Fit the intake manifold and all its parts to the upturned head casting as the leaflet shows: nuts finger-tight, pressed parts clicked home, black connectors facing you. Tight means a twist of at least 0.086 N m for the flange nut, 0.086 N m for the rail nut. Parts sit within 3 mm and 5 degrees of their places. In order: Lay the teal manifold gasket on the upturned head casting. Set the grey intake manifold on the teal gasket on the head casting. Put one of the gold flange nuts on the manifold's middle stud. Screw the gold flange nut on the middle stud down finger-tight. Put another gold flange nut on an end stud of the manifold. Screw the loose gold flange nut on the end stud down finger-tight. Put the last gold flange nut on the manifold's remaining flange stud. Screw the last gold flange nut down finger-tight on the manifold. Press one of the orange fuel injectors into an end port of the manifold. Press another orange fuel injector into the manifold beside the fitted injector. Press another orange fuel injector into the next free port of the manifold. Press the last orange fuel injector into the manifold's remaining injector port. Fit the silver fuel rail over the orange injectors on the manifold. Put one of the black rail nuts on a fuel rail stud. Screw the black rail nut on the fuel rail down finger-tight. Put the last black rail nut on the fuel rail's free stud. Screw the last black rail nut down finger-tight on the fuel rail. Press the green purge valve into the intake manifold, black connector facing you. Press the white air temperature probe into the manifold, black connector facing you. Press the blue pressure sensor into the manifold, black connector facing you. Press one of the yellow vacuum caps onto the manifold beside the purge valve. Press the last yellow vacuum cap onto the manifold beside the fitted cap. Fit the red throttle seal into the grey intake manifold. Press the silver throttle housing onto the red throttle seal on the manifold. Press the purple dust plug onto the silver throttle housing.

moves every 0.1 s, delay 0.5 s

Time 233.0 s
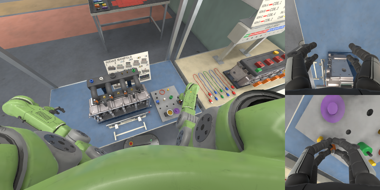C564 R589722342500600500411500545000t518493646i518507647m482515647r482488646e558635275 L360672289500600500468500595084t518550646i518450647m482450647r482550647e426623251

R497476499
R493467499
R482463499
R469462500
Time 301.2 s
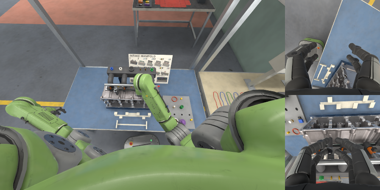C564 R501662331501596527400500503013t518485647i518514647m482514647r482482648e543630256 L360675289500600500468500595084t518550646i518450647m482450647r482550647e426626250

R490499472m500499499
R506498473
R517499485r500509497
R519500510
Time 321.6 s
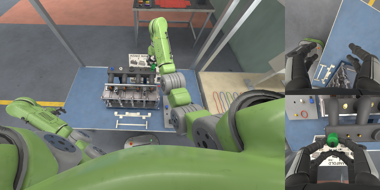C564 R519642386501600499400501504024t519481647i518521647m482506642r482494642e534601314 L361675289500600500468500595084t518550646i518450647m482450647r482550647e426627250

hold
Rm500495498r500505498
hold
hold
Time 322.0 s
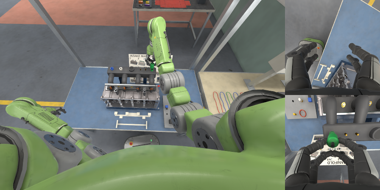C564 R517642387500600500400500504023t518481647i518521647m482505642r482495642e533601315 L361675289500600500468500595084t518550646i518450647m482450647r482550647e426627250

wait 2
R501500498500500499500
R502502498
R502505497500500499500
R502508498
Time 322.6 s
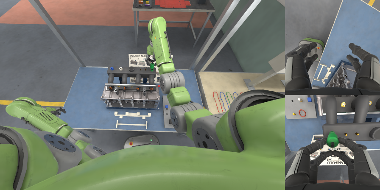C564 R518642387500600500400500504024t519481647i518521647m482506642r482494642e534601315 L361675289500600500468500595084t518550646i518450647m482450647r482550647e426627250

R501510498
R501510498
R501510498
R501512498t500518493i501475490m500491496r500509496
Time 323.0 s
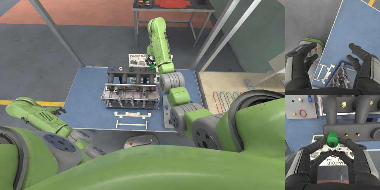C564 R518643387501600500400501504024t519481647i518521647m482506642r482494642e533601314 L361675289500600500468500595084t518550646i518450647m482450647r482550647e426627250

R501512499t500521492i501471488m500488494r500512494
R501513499t500524490i501468485m500484491r500516491
Rt500526488i501465482m500481489r500519489
Rt500529486i501462480m500478487r500522487
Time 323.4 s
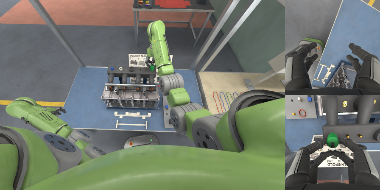C564 R518646387501600500400501504024t519481646i518521647m482506642r482494642e533604314 L361675289500600500468500595084t518550646i518450647m482450647r482550647e426627251

R501505498t500530485i500460478m500477485r500523485
R501501498r500523486
R501498499m500477486
R501496499
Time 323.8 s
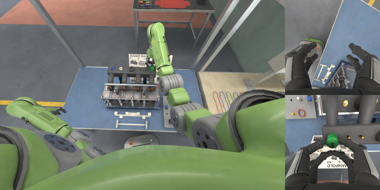C564 R518648388501600500400501504023t519481646i518520646m482505642r482495642e533605315 L361675289501600500468500595084t518550646i518450647m482450647r482550647e426627251

R501495498
hold
hold
R501498498
hold
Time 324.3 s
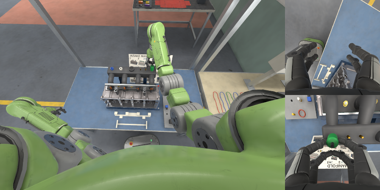C564 R518648387501600499400501504023t519481646i518520646m482505641r482495641e533604314 L361675289500600500468500595084t518550646i518450647m482450647r482550647e426627251

hold
hold
Rt499525488i500464482m500480488r500520488
Rt500511496i500484495m500491496r500509496
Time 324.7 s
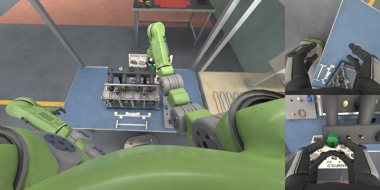C564 R518648386501600500400501504023t519481646i518520646m482505641r482495641e533605313 L361675289500600500468500595084t518550646i518450647m482450647r482550647e426627250

Rt500499500i500500501m500501500r500499500
R501499498i500501500m500502500r500498500
Rt500499500i500501500m500502500r500497500
Rt500499500i500501499m500502500
Rt500496499i500504499m500505500r500495500
Rt500493500i500507500m500514503r500486503
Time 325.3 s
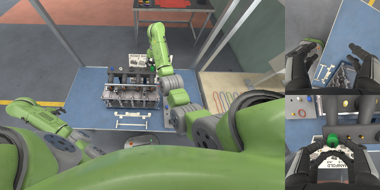C564 R518648386501600500400501504024t519481646i518521647m482505642r482495642e533605313 L361675289500600500468500595084t518550646i518450647m482450647r482550647e426627250

Rt500495500i500505500m500516504r500485504
Rt500498500i500501500r500488503
R501499499m500507502r500493502
R501494499m500504501r500496501
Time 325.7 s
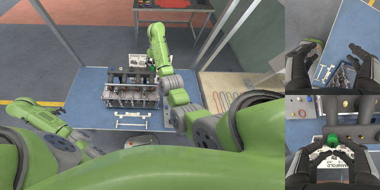C564 R518648386501600500400501504029t519478647i518523647m482508642r482491642e533605313 L361675289500600500468500595084t518550646i518450647m482450647r482550647e426627250

R501487499
R502477499
R503471497t500501500i500498500m500498500r500501500
R510473491501500500500t500504500i500495500m500495500r500505500
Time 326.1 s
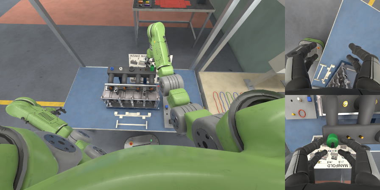C564 R518648386501600500400501504039t519473646i518528647m482524646r482476646e533605313 L361675289500600500468500595084t518550646i518450647m482450647r482550647e426627250

R519481483502500500500
R529499474502500500500t500504500i500495500m500496500r500504500
R537516468502500500500t500501500i500497499m500497499r500503499
R539533466502499500500t500509497i500485495m500485495r500514495
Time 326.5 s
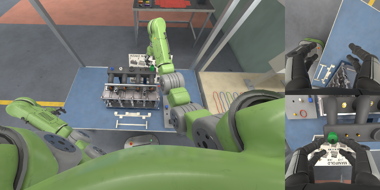C564 R518641386501600500400501504038t519473646i518527647m482526647r482474646e533602314 L361675289500600500468500595084t518550646i518450647m482450647r482550647e426627250

R536544469502499500500t500502500i500499500m500499500r500501500
R533552471502500499500t500507498i500491497m500491497r500509497
R531555473502500499500t500497502i500506503m500507503r500494503
R529555474502500500500i500505502m500506502
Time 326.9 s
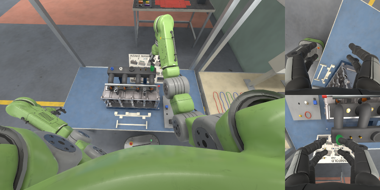C564 R527636379501600503400501504028t519478646i518522647m482521646r482479646e537600308 L361675289501600500468500595084t518550646i518450647m482450647r482550647e426627250

R529555474502500500500
R529555474502501500500
R529555474503501500500
R529555474503500499500r500499500
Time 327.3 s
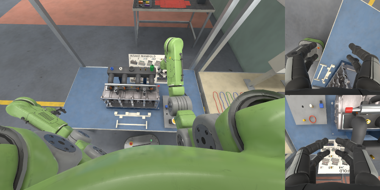C564 R541655367501600508400501503015t519484645i518514644m482513644r482486644e544617292 L360675289500600500468500595084t518550646i518450647m482450647r482550647e426627251

R529555474503500499500
R529555474503500500500
R529555474503500500500
R527552476503500499500
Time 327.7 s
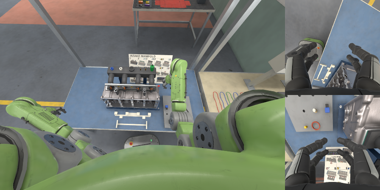C564 R553678357500599510400500503024t519480647i518520647m482520647r482480647e548632277 L361675289501600500468500595084t518550646i518450647m482450647r482550647e426627251

R525547478503500499500
R519535483
R512522489
R507510495501500499500
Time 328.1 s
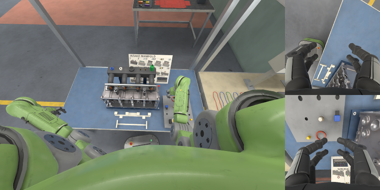C564 R565702346500599514400500503025t519480647i518520647m482520647r482480647e549639264 L360675289500600500468500595084t518550646i518450647m482450647r482550647e426627251

R503505497
hold
hold
hold
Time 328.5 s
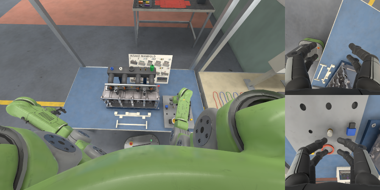C564 R574719339500599517400500503025t519480647i518520647m482520647r482480647e548642257 L360675289500600500468500595084t518550646i518450647m482450647r482550647e426627251

hold
hold
hold
hold
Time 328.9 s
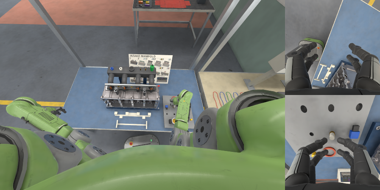C564 R575721338501599517400500503025t519480647i518520647m482520647r482480647e548643256 L360675289500600500468500595084t518550646i518450647m482450647r482550647e426627251

hold
R501502499
R501505500
R501509500
R500512500
R500511499
R500508499
hold
R501501499
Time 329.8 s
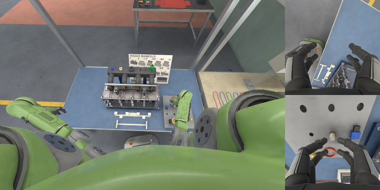C564 R575723338501599517400501503025t519480647i518520647m482520647r482480647e548643257 L360675289500600500468500595084t518550646i518450647m482450647r482550647e426627251

hold
Rt500505500i500495500m500495500r500506500
hold
Rt500505500i500495500m500495500r500506500
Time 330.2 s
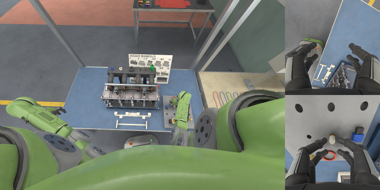C564 R575727338501599517400500503025t519480647i518520647m482520647r482480647e549643258 L360675289500600500468500595084t518550646i518450647m482450647r482550647e426627251

Rt500505500i500495500m500495500r500506500
Rt500505500i500495500m500495500r500506500
Rt499500500i500500499m500495500r500506500
R500500499i500500499m500495500r500506499
Rm500495500r500506499
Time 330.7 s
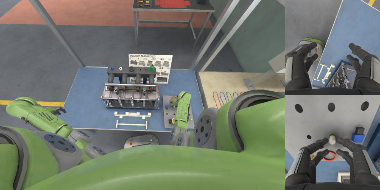C564 R575727338501599517400501503018t519483647i518517647m482517647r482483647e549643258 L360675289500600500468500595084t518550646i518450647m482450647r482550647e426627251

Rm500495500r500504500
Rt500502500m500499500r500501500
Rt500512495i500484494m500485492r500514492
Rt500522489i500470485m500472482r500528482
